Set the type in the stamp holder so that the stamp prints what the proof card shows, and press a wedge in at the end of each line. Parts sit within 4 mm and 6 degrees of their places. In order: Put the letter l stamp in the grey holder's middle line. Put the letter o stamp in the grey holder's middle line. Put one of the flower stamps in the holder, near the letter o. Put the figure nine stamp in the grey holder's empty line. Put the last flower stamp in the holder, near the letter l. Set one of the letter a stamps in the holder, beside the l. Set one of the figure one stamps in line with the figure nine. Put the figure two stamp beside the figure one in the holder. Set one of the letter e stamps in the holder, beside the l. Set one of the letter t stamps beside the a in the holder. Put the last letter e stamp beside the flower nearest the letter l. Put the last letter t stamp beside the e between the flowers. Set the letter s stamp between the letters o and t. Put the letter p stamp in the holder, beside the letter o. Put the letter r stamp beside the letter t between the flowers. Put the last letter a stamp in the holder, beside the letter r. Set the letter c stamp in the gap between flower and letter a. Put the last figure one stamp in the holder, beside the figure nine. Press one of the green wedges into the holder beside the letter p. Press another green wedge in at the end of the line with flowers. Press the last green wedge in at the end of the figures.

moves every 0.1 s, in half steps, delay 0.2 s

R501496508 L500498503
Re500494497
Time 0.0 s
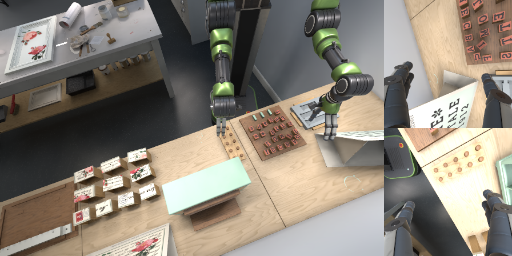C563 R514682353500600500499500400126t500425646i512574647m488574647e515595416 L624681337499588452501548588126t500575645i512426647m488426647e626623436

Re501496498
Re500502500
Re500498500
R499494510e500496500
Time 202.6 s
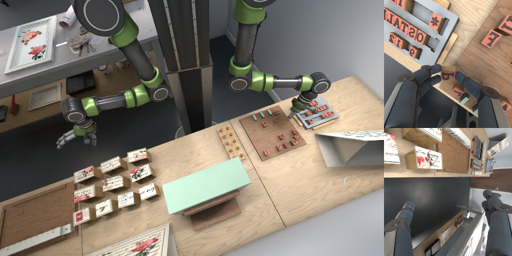C563 R341676324433565463443424469126t500425646i512574647m488574647e442646380 L621713378523596518426530440023t500521645i512480646m488481646e536648389

L515500504505550491500
L515500504504550493500
L515500504504552493500
L516500503502552494500
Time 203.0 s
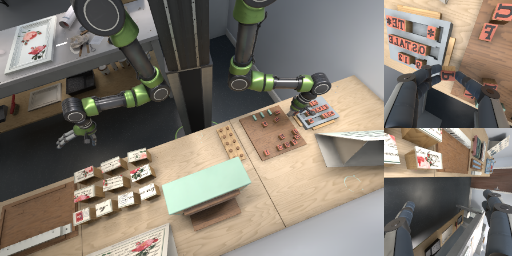C563 R341676324433565463443424469126t500425646i512574647m488574647e442646380 L624713379531594514415534461023t500521645i512480646m488481646e536648389

L516500503501552496500
L517500504501552498500
L517500504500550500500
L517500504500550500500
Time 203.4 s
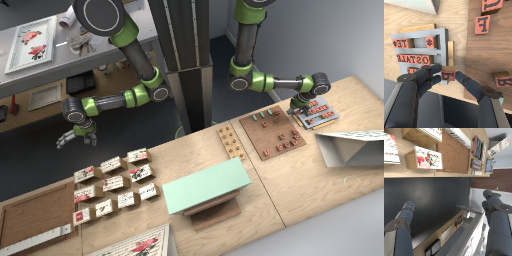C563 R341676324433565463443424469126t500425646i512574647m488574647e442646380 L626713379537593505408537487023t500521645i512480646m488481646e537648389

L516500506500550500500
L516500506500552500500
L516500506500552500500
L519498506502552501500
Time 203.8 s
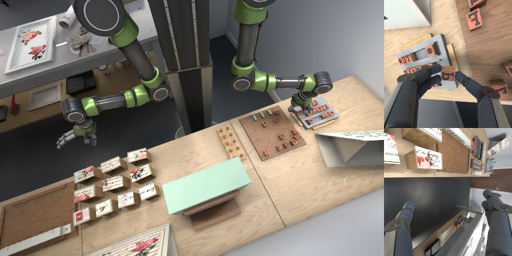C563 R341676324433565463443424469126t500425646i512574647m488574647e442646380 L629713379537593494408537513023t500521645i512480646m488481646e540648389

L517500504502552501500
L517500504503552503500
L517498504503550505500
L517496504505550507500
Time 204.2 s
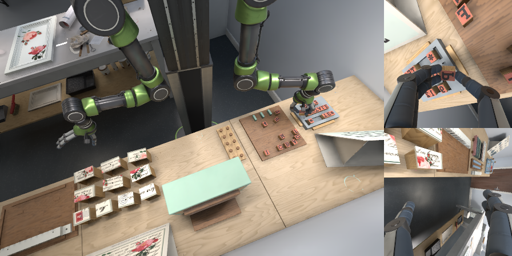C563 R341676324433565463443424469126t500425646i512574647m488574647e442646380 L633713379532593483417536542023t500521645i512480646m488481646e543648389

L516498506508550509500
L517498504511548512500
L516498503514548514500
L519496503517546514500
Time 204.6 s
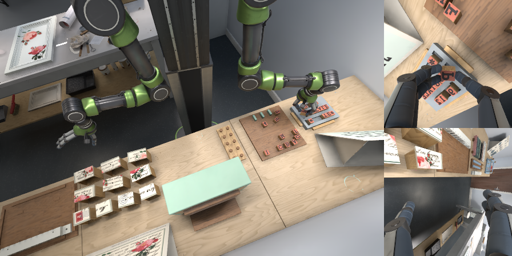C563 R341676324433565463443424469126t500425646i512574647m488574647e442646380 L635713380524595479428532562023t500521645i512480646m488481646e549647388

L517498501518546513500
L517498501521546512500
L516498500521544512500
L514500502519540511500
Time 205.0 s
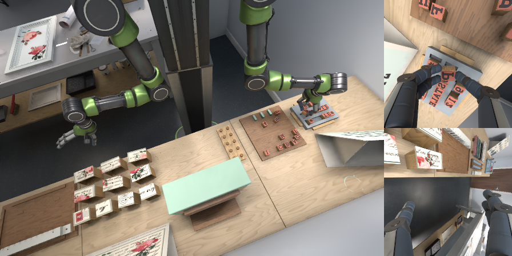C563 R341676324433565463443424469126t500425646i512574647m488574647e442646380 L638713380512598483445521581023t500521645i512480646m488481646e556646387

L511504499516534509500
L507510501512526505500
L504512501507518501500
L503512503
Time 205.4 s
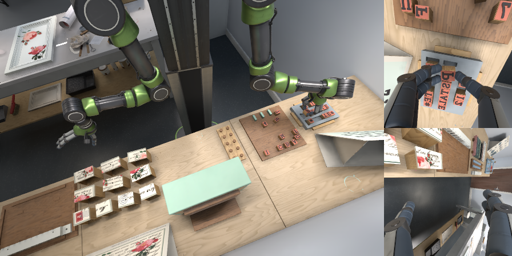C563 R341676324433565463443424469126t500425646i512574647m488574647e442646380 L640713380503600491463509592023t500521645i512480646m488481646e561645385

L500512503
L499508502500502500500
hold
hold
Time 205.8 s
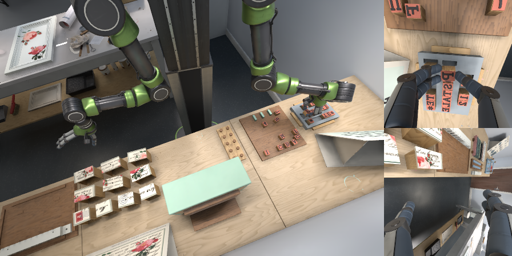C563 R341676324433565463443424469126t500425646i512574647m488574647e442646380 L640716380502600493468507595023t500521645i512480646m488481646e561645384

hold
L499500502
L499502502500504503500
L499504502500506506500
L502506501499506504500
L500508500497504503500
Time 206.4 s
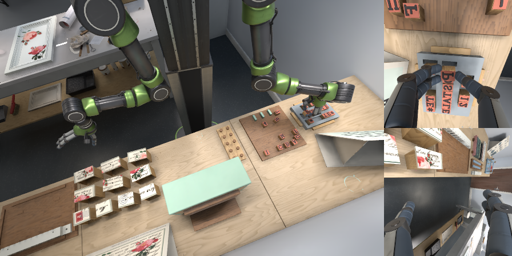C563 R341676324433565463443424469126t500425646i512574647m488574647e442646380 L640716380501600493470507595023t500521645i512480646m488481646e562644384

L500510503496502499500
L497510503494500498500
L496510505491500498500
L499510504490500497500
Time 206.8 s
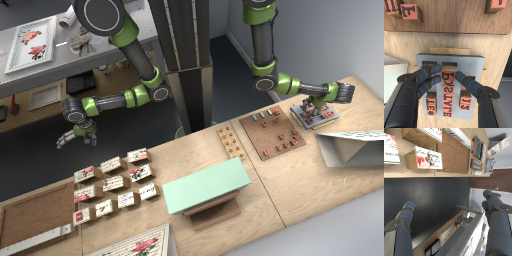C563 R342676324433565463443424469126t500425646i512574647m488574647e442646380 L640718380500600492472508596023t500521645i512480646m488481646e562644384

L499510504488500495500
L499510504488500495500
hold
L497504503
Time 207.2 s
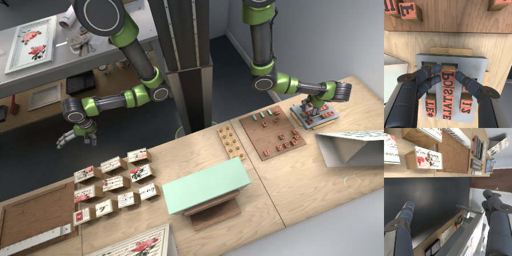C563 R341676324433565463443424469126t500425646i512574647m488574647e442646380 L640720380501599487472513595023t500521645i512480646m488481646e561645385

L497502503
L497502503
L496502505
L499502504
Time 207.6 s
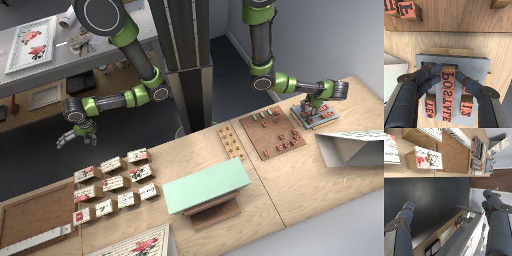C563 R341676324433565463443424469126t500425646i512574647m488574647e442646380 L640721381502599484472516595023t500521645i512480646m488481646e560645386

L497502503502500501500
L500504500506500502500
L500506497510500503500
L500506497513500503500
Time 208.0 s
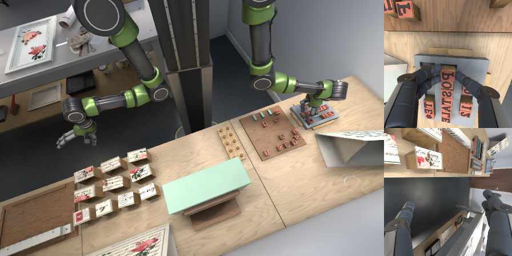C563 R341676324433565463443424469126t500425646i512574647m488574647e442646380 L640721381502599485472515595023t500521645i512480646m488481646e560645386

L500506497512500505500
L501504496512500505500
L503504497
L504502501
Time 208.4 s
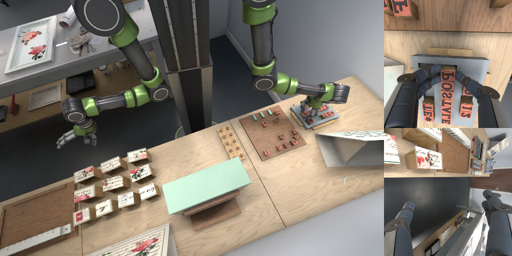C563 R341676324433565463443424469126t500425646i512574647m488574647e442646380 L640722380500600491472509596023t500521645i512480646m488481646e563644384

L506502502
L507502504
L507500504
L507500504
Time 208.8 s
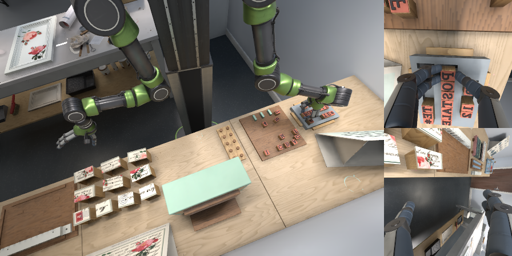C563 R341676324433565463443424469126t500425646i512574647m488574647e442646380 L641723380499600493472506596023t500521645i512480646m488481646e565643384

L507500504
L507500504
hold
hold
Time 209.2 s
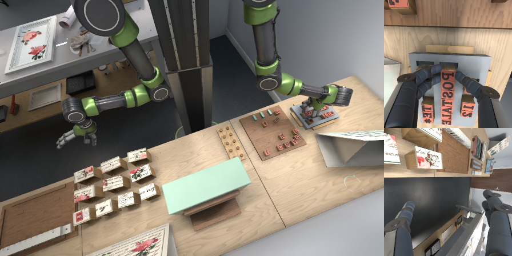C563 R341676324433565463443424469126t500425646i512574647m488574647e442646380 L642723381499600493472506596023t500521645i512480646m488481646e567643384

hold
Lt500494498i500505498m500505499
Lt500498500i500502500m500502500
Lt500501500i500499500m500499500
Lt500502500i500498500m500498500
Lt500502500i500497500m500497500
Li500498500
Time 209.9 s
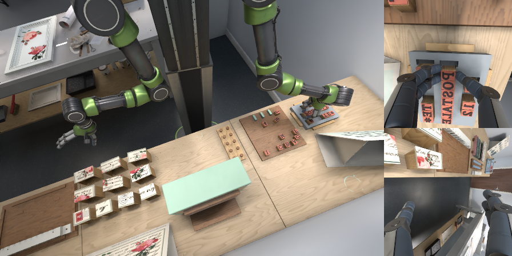C563 R341676324433565463443424469126t500425646i512574647m488574647e442646380 L643723381499600493472506596027t500523645i512478646m488479647e567643384

Li500499500
hold
Lt500501500
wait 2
L499490502
L499478502
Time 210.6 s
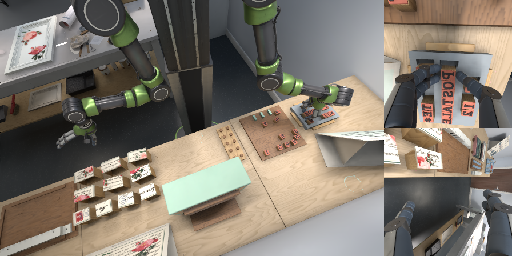C563 R341676324433565463443424469126t500425646i512574647m488574647e442646380 L643723381499600493472506596029t500524645i512477646m488477647e567643384

L499466502
L496458502500502500500m500499500
L490464499500506500500
L481474497500512500500i500499500
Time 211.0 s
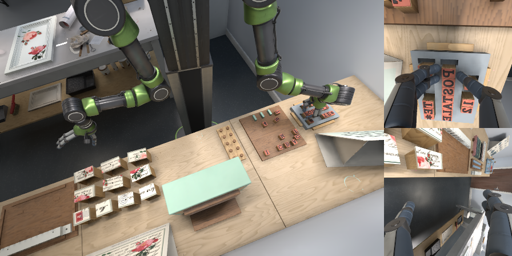C563 R342676324433565463443424469126t500425646i512574647m488574647e442646380 L643720381499600493472506596029t500524645i512477646m488477647e566643384

L470486495500522500500
L457494495501532498500
L448496493501542498500t500501500
L441498492501546498500
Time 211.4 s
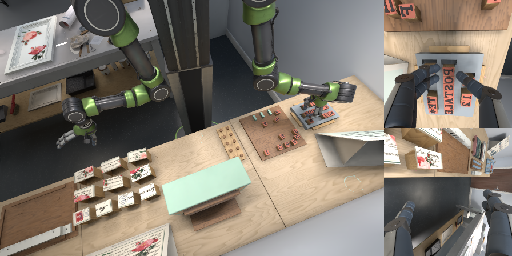C563 R342676324433565463443424469126t500425646i512574647m488574647e442646380 L640716380498600494479506598030t500524645i512476646m488477647e560645384

L440498494501550498500
L438500492500550497500
L438500492498550499500
L438500492498550499500
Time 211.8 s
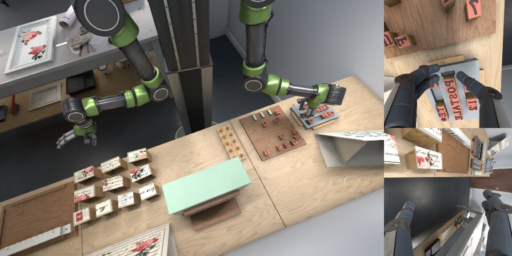C563 R341676324433565463443424469126t500425646i512574647m488574647e442646380 L630716378498600495508505600031t500525645i512476646m488477647e547647387

L438500492501550498500
L437498491501552498500
L437498491500552497500
L437498491498550499500
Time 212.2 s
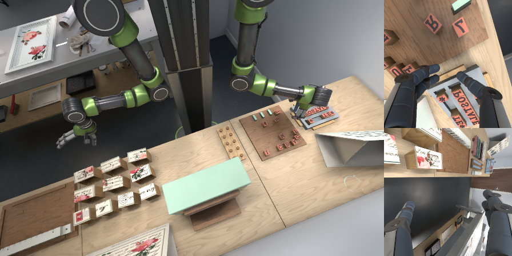C563 R341676324433565463443424469126t500425646i512574647m488574647e442646380 L621716377497600496532505595031t500525645i512476646m488477647e534648390

L438500492498550499500
L441500492498550499500
L444502492498548499500
L446502493498546499500
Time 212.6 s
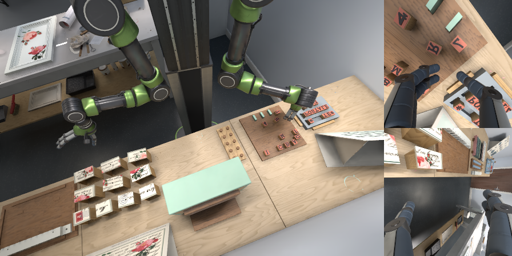C563 R341676324433565463443424469126t500425646i512574647m488574647e442646380 L611716376497600497557505582031t500525645i512476646m488477647e522646396

L454506493498538499500
L463508495498528499500
L477508496498518499500
L487508500500510500500
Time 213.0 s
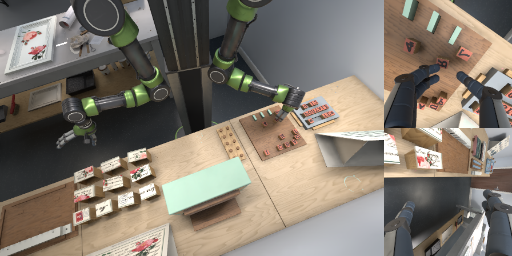C563 R341676324433565463443424469126t500425646i512574647m488574647e442646380 L602716374497600497576504565031t500525645i512476646m488477647e514644400

hold
L499504502
hold
hold
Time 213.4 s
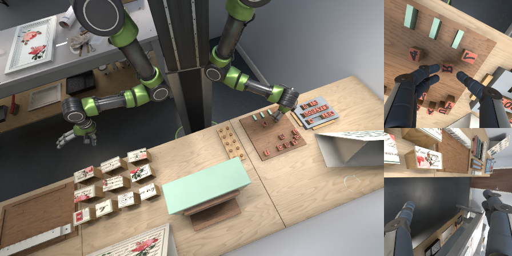C563 R341676324433565463443424469126t500425646i512574647m488574647e442646380 L600717374497600497579504561031t500525645i512476646m488477647e512643401

hold
L497508500500502500500
L497516500500504500500
L497524500
L497526500500504500500
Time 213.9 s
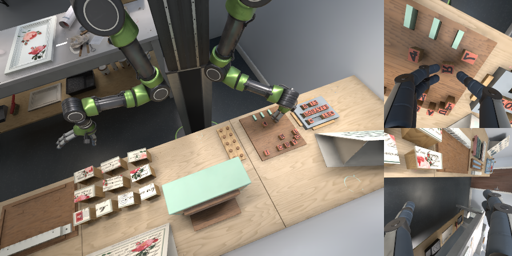C563 R341676324433565463443424469126t500425646i512574647m488574647e442646380 L600719374497600497579504561031t500525645i512476646m488477647e512643401

L497524500
L497520500
L500512500
hold
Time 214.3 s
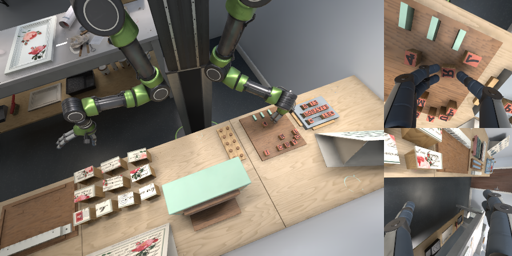C563 R341676324433565463443424469126t500425646i512574647m488574647e442646380 L600722374496600498580504559031t500525645i512476646m488477647e513644401

hold
hold
Lt500495500i500505500m500506500
hold
Lt500495500i500505500m500506500
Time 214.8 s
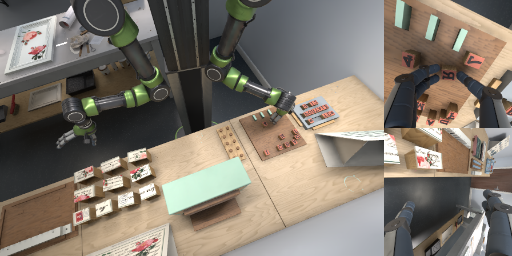C563 R341676324433565463443424469126t500425646i512574647m488574647e442646380 L600723374496600498580504559029t500524645i512477646m488477647e513644401

Lt500499500i500501500m500502500
Lt500496498i500503499m500504498
Lt500493497i500505498m500506497
Lt500491497i500506498m500507497
hold
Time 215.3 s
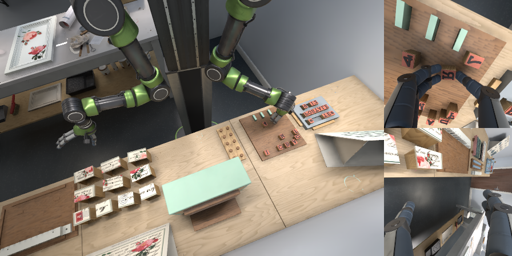C563 R341676324433565463443424469126t500425646i512574647m488574647e442646380 L600723374496600497580504559024t500522645i512480647m488481647e513644401

hold
Li500506498
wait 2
L499490502
L499480502
L499462502
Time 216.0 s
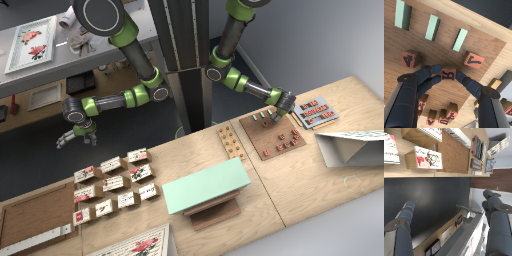C563 R341676324433565463443424469126t500425646i512574647m488574647e442646380 L600723374496600498580504559023t500521645i512480646m488481646e513644401

L500452500
L500452500500498500500
L503460500500496500500
L507474501500488500500
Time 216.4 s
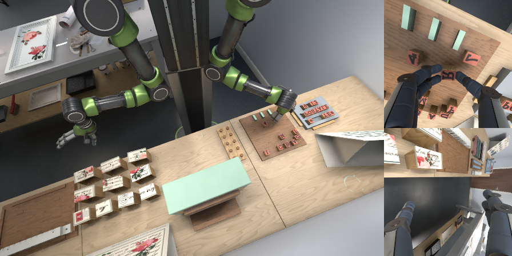C563 R341676324433565463443424469126t500425646i512574647m488574647e442646380 L600717374497600498580504559023t500521645i512480646m488481646e511643402

L512486502499480502500
L517494501499468502500
L521498502497458503500
L524500502497452503500
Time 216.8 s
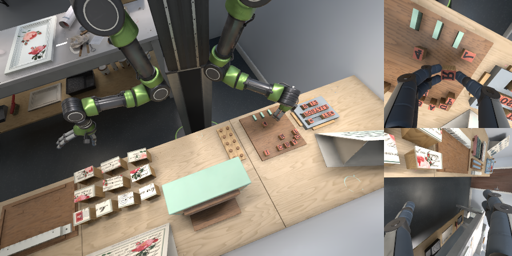C563 R341676324433565463443424469126t500425646i512574647m488574647e442646380 L601713374497600497576504565023t500521645i512480646m488481646e513644401

L524500502496448505500
L524500502495448503500
L524498502495448503500
L524498502493448505500
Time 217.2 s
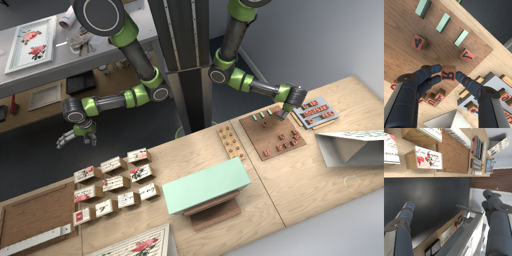C563 R341676324433565463443424469126t500425646i512574647m488574647e442646380 L604713374496600494557507582023t500521645i512480646m488481646e519646397

L526498501492448504500
L527500502492448504500
L527500502490448502500
L526500504490448502500
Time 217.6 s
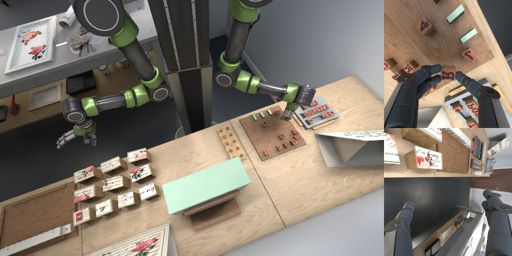C563 R341676324433565463443424469126t500425646i512574647m488574647e442646380 L609713374497599488527512595023t500521645i512480646m488481646e525647394

L524500502490448502500
L524498502489448501500
L523500501489448501500
L523500504488448498500
